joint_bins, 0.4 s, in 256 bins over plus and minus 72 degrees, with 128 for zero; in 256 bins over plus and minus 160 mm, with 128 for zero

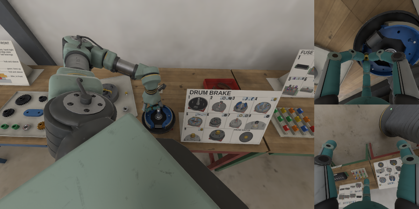R joints -10 122 25 109 -92 110 83, 362 -405 460, 0 0 -100, 0 100 0, 142, tips 0 -82 147, 71 41 147, -71 41 147. L joints 60 76 -90 125 -137 85 -31, 323 376 84, -1 0 -100, 51 -86 0, 12, tips 0 13 133, 13 -7 133, -12 -7 132. Torso joints 495. Base. Head 48 54. Camera 73 54 681, 39 44 -81, 74 -67 0

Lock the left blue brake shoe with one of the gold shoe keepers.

128 128 128 128 128 128 128 255 128 128 128 128 128 128 128 128 128 128 128 128 127 129 127 127 0 128 128 128 128 128 128 128 128 128 128 128 128 128 128 128
